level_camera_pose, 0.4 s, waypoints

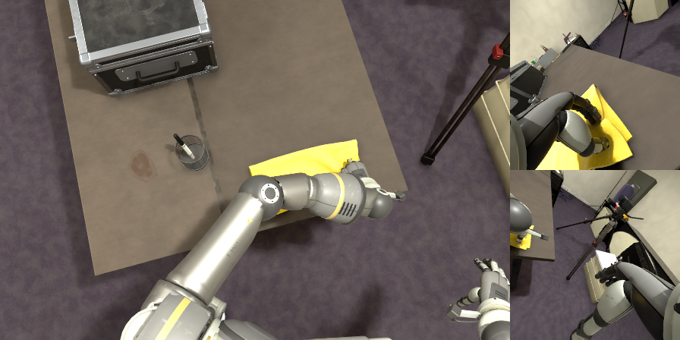R 454 928 -53, 0 100 0, 50 0 87, 81, tips 13 -10 103, 18 89 104, 3 89 105, -11 90 102, -24 88 86. L 270 1163 225, 0 100 1, 22 1 -98, 29, tips 12 -18 104, 20 -59 105, 6 -60 105, -9 -34 55, -18 -33 49. Camera 1181, -1 98 21, 100 1 0
R613732237500600500550500587081t500500500i500500500m500500500r500500500l500500500 L567791306500600501522501402029t500500500i500500500m500500500r500500500l500500500

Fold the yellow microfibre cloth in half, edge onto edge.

R614732237 L567786306500600501522501402049t500511499i499489500m500491500
